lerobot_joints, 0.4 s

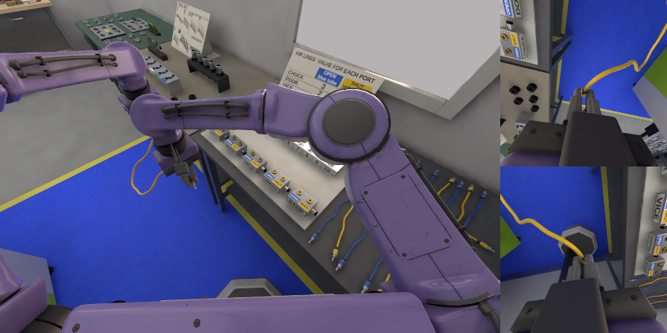R joints 117 -17 69 66 -19 -99 66, 409 158 1047, -9 -7 -99, 61 -80 0, 11. L joints 138 27 28 80 -28 -79 -89, 604 302 1087, 14 14 -98, -71 71 0, 11. Torso joints 781. Base. Camera 119 -2 1489, 60 -2 -80, -3 -100 0
{"right_j1.pos": 117.3, "right_j2.pos": -16.6, "right_j3.pos": 69.1, "right_j4.pos": 66.2, "right_j5.pos": -19.2, "right_j6.pos": -99.0, "right_j7.pos": 65.8, "right_grip.pos": 12, "left_j1.pos": 137.6, "left_j2.pos": 27.0, "left_j3.pos": 27.5, "left_j4.pos": 79.6, "left_j5.pos": -28.5, "left_j6.pos": -79.4, "left_j7.pos": -88.8, "left_grip.pos": 12, "t1.pos": 780.8, "forward.pos": 0.0, "left.pos": 0.0, "turn_left.pos": 0.0}

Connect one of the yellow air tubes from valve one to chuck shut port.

{"right_j1.pos": 117.4, "right_j2.pos": -16.5, "right_j3.pos": 69.1, "right_j4.pos": 66.4, "right_j5.pos": -19.2, "right_j6.pos": -98.9, "right_j7.pos": 65.9, "right_grip.pos": 0, "left_j1.pos": 137.7, "left_j2.pos": 27.0, "left_j3.pos": 27.5, "left_j4.pos": 79.6, "left_j5.pos": -28.4, "left_j6.pos": -79.5, "left_j7.pos": -88.7, "left_grip.pos": 0, "t1.pos": 780.8, "forward.pos": 79.0, "left.pos": -0.1, "turn_left.pos": 0.0}
